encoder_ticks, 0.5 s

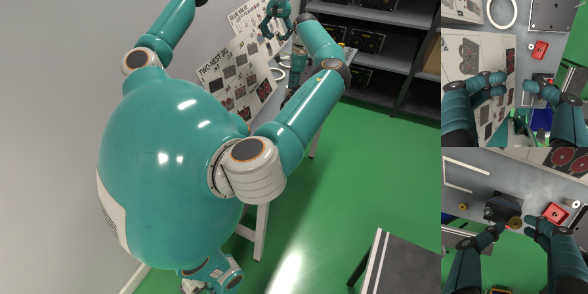R joints 109 13 -77 50 99 -90 16, 523 91 1000, -1 2 -100, 73 68 0, 31, tips 0 -25 146, 12 24 147, -12 23 147. L joints 119 54 -102 56 -61 92 -45, 587 264 1110, -1 0 -100, 37 -93 0, 23, tips 0 21 129, 12 -19 130, -12 -19 130. Torso joints 475. Base. Camera -222 -502 1619, 40 59 -70, 80 -60 -4
3287,2197,1169,2615,3176,1022,2232,31,0,-25,146,12,24,147,-12,23,147,3401,2661,888,2687,1356,3098,1536,23,0,21,129,12,-19,130,-12,-19,130,475,0,0,2048

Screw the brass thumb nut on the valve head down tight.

3285,2192,1176,2604,3168,1017,1517,31,0,-25,145,12,24,147,-12,24,147,3401,2661,888,2687,1356,3098,1536,22,0,21,129,12,-19,130,-12,-19,130,475,0,0,2048
